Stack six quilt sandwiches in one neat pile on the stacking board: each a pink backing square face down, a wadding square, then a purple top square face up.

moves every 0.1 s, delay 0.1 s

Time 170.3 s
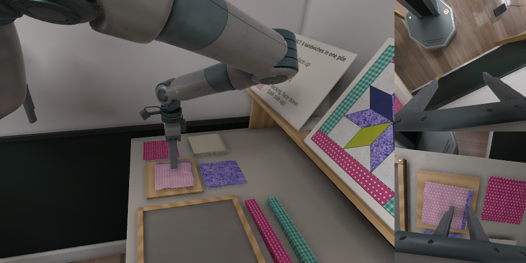C531 R480645434501600498487502599036e541538390 L350605442500600499401501516128e282567401

hold
hold
R500499499
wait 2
R500500499
R500502499
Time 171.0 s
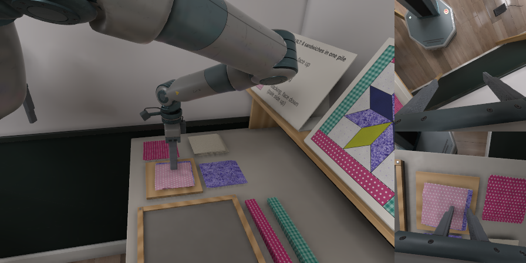C531 R480645434501600498488502599036e540538390 L350605442500600499401501516128e282567401

R500503499
R500503499
R500502499
hold
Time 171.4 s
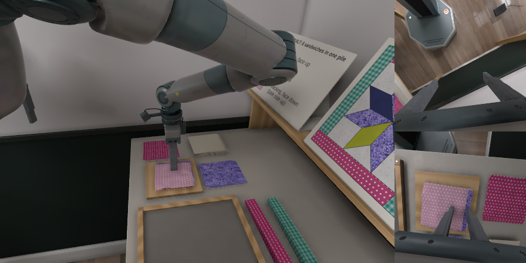C531 R481646434501600498488502599036e540538390 L350605442500600499401501516128e282567401

R500501499
R500501500
hold
hold
R500501499
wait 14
R500501499499500500500
hold
